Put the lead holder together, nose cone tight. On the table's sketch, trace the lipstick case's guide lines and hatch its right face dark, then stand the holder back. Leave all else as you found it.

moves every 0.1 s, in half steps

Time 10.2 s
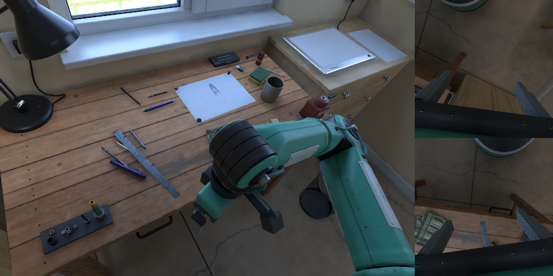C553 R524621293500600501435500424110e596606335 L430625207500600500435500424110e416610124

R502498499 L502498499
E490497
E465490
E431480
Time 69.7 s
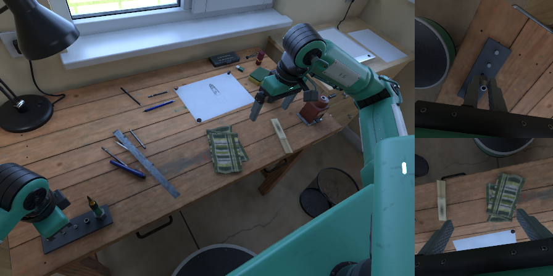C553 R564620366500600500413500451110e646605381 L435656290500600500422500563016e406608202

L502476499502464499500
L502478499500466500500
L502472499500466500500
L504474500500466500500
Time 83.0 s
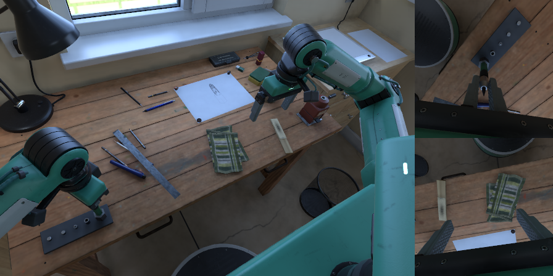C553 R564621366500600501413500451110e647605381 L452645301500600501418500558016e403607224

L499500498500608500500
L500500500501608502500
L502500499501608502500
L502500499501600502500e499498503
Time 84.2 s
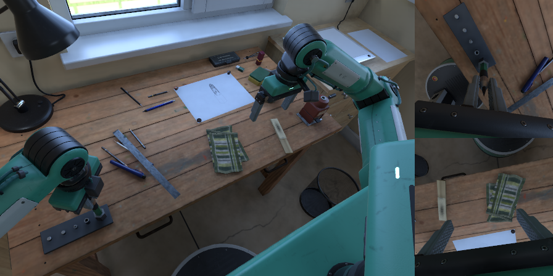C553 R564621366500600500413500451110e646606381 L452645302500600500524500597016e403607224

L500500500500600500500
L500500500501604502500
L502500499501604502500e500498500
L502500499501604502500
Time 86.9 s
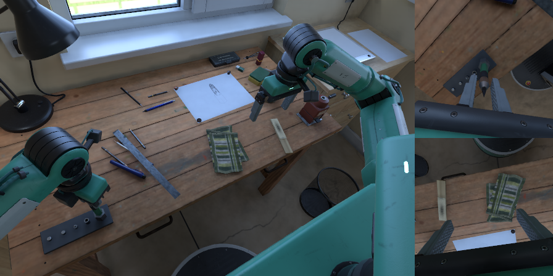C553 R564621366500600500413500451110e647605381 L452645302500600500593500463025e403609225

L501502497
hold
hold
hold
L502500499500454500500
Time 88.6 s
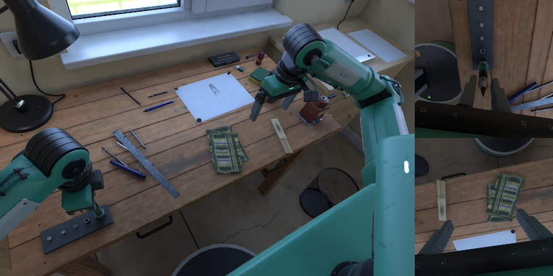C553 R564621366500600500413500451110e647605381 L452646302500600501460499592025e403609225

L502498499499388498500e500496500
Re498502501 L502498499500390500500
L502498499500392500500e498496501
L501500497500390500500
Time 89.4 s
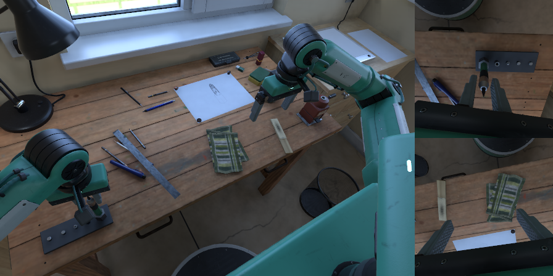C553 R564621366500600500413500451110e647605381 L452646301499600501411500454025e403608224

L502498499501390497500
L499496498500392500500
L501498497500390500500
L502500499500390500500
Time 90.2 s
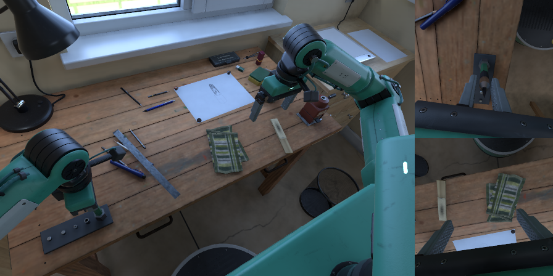C553 R564621366500600500413500451110e647605381 L452646302499600500550501414025e403607224

L502498499500476500500
hold
hold
L502498499500502500497
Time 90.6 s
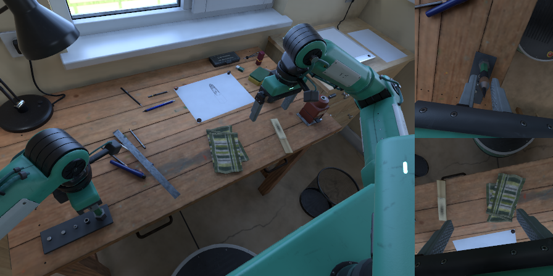C553 R564621366500600500413500451110e647605381 L452646302499600500559501420025e403607224

hold
hold
L501498497500500500497
hold
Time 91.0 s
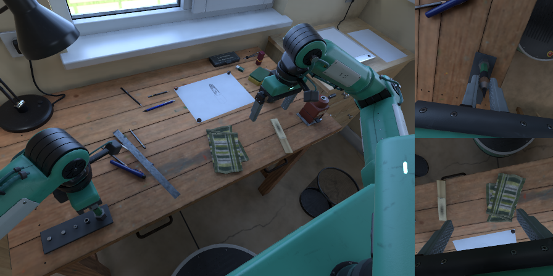C553 R564621366500600500413500451110e647605381 L452646302499600500559500419019e403607224

L499498498502500499497
hold
L502498499500500500497
hold
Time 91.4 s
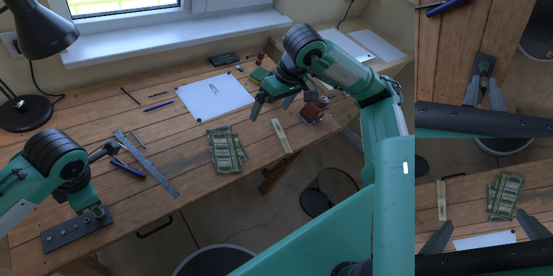C553 R564621366500600500413500451110e647605381 L452646302500600500559500419016e403607224

hold
L502498499501500502497
hold
hold
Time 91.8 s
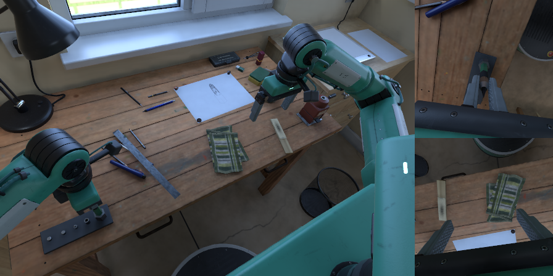C553 R564621366500600500413500451110e647605381 L452646302499600500559501419016e403607224

hold
L500500500
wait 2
L502500499500546500500
L502502499500592500500
L502500499500610500500
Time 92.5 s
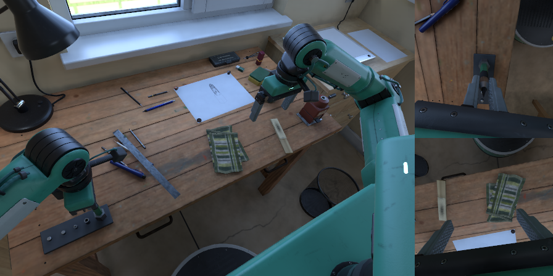C553 R564621366500600500413500451110e647605381 L452646302499600500530500404016e403608224

L501500497500610500500e500498500
L499500498501612502500
L499500498501612502500
L502500499500612500500
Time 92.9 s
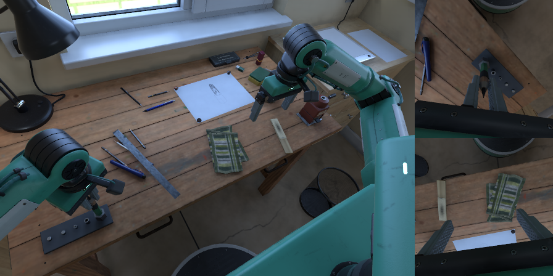C553 R564621366500600500413500451110e647605381 L452646302499600501449501414016e403608224

L501500497500602500500
L501500497500564500500
L502500499500526500500
hold
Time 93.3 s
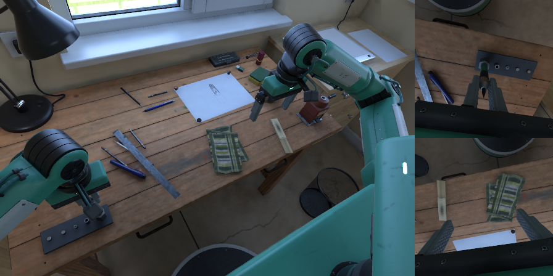C553 R564621366500600500413500451110e647605381 L452646301500600501414501448016e403608224

hold
L501498497501544502500e501494502
L502498499501590502500
L500500500500610500500
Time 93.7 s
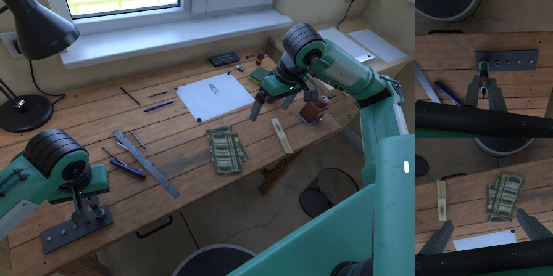C553 R564621366500600500413500451110e647605381 L452646301500600501402500478016e403608224

L500500500498612501500
L500500500501612502500
L500498500501612502500e500498500
L501498497501610502500
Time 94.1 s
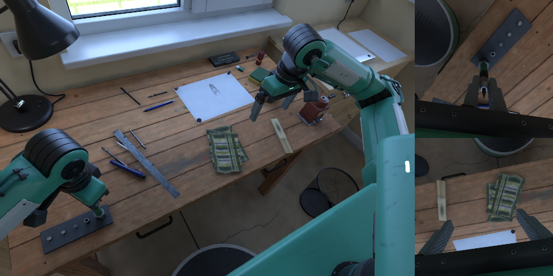C553 R564621366500600500413500451110e647604381 L452646302500600501418500557016e403609224

L502498499501604502500
L501500497500566500500
L502498499500526500497
hold
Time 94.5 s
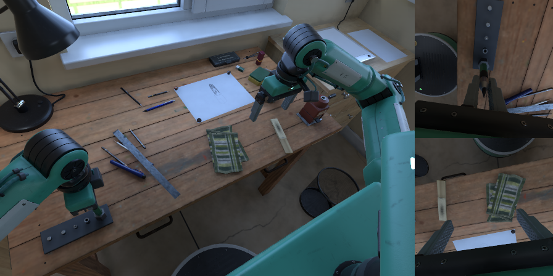C553 R564621366500600500413500451110e647604381 L452646302501600501456500590016e403609224

hold
hold
hold
L501498497500544500500
L501500497501590502500
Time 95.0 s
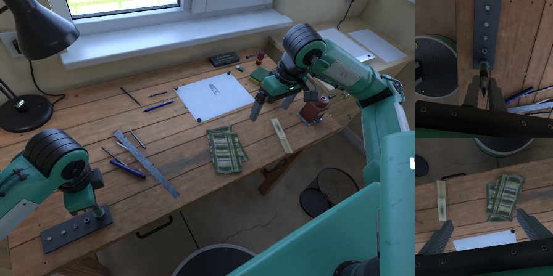C553 R564621366500600500413500451110e647604381 L452646302501600501467500595016e403609224

L502498499501608502500
L502498499498610501500
L502498499498610501500e499498503
L501498497501600502500
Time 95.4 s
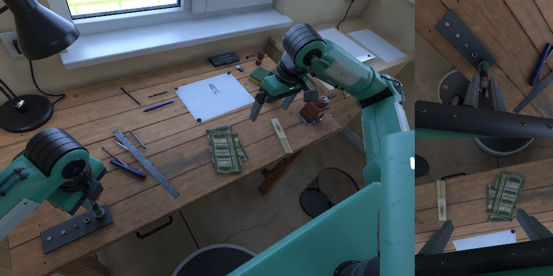C553 R564621366500600500413500451110e647604381 L452646302500600500546500589016e404609225

L501498497501564502500
L501498497500526500500
hold
hold
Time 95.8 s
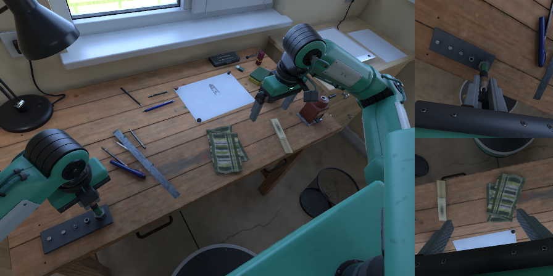C553 R564621366500600500413500451110e647604381 L452646302500600500569500572016e404609224

L502498499
hold
L502498499500506500500
L502498499500542500500
L502498499500582500500
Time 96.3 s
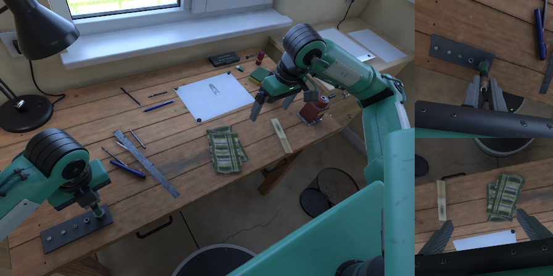C553 R564621366500600500413500451110e647604381 L452646302500600500583500556016e404609224

L502498499500602500500
L502498499500604500500
L502498499500604500500
L502498499500598500500e500496500
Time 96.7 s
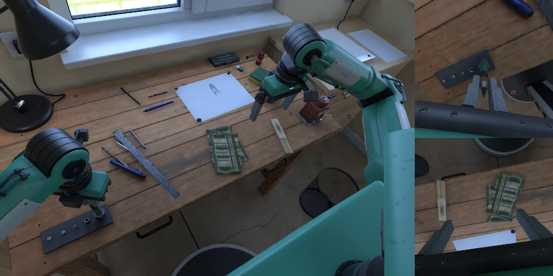C553 R564621366500600500413500451110e647604381 L452646302500600500598500483016e404610225

L502498499500562500500
L502498499502524499500
hold
hold
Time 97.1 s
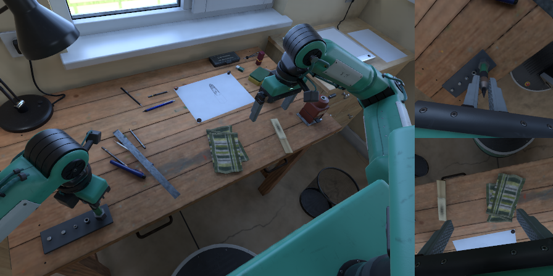C553 R564621366500600500413500451110e648603380 L452646302500600500593500464016e404609224

L501498497500498500509
hold
hold
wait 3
L502498499500456500500
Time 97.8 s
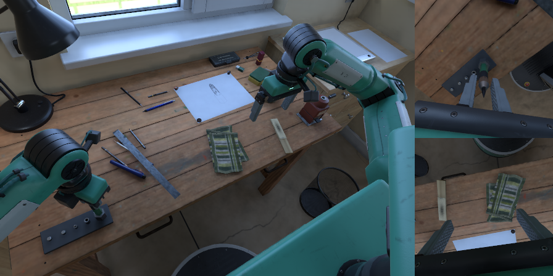C553 R564621366500600500413500451110e648603380 L452646302500600500594500465025e404609224

L500498500500410500500
L500498500500392500500
L501498497500390500500
L502498499500390500500
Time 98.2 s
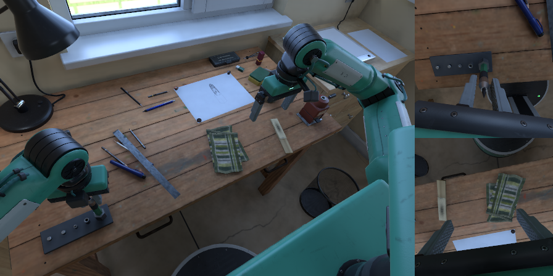C553 R564621366500600500413500451110e648603380 L452646302500600500593500536025e404610224

L502498499500390500500e499496503
L502498499500390500500
L501498497500390500500
L501500497500390500500
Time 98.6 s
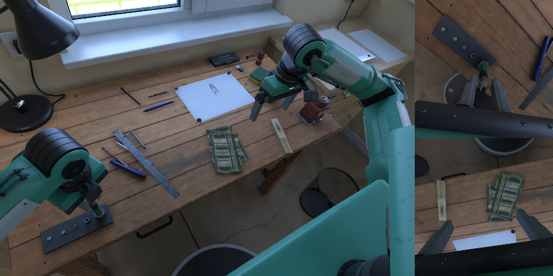C553 R564621366500600500413500451110e648603380 L452646302500600500537500593025e404610224

L502500499500392500500
L502498499500390500500
L502498499502390499500e500496500
L501498497502392499500
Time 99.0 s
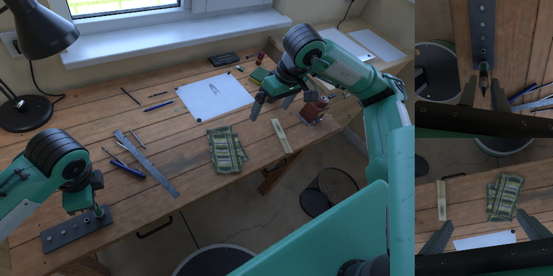C553 R564621366500600500413500451110e648603380 L452646302500600501458499591025e404610224

L501498497500390500500
L502500499499390498500
L500500500499390498500
L499498498500390500500e500496500
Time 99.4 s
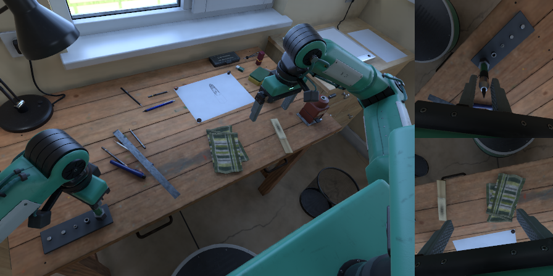C553 R564621366500600500413500451110e648603380 L452646302500600501405500532025e404610224

L501496497500392500500
L502498499502390499500
L502500499502388499500
L500498500500390500500
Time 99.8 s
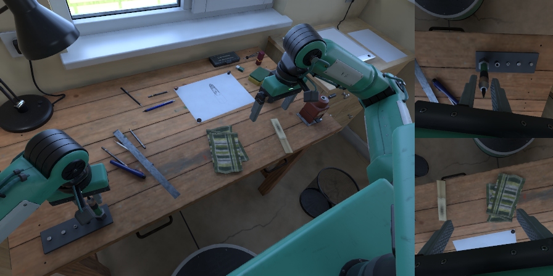C553 R564621366500600500413500451110e648602380 L452646302500600501412500453025e404610224

L501498497500390500500e499498503
L501498497500390500500
L502498499502390499500
L502498499502390499500
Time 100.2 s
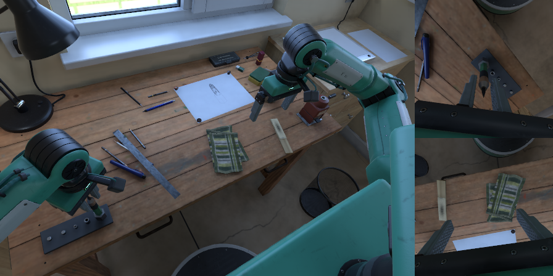C553 R564621366500600500413500451110e648603380 L452646302499600501474501404025e404610224

L502500499500390500500
L502498499499390498500e499496503
L500498500502398499500
L499496498502436499500
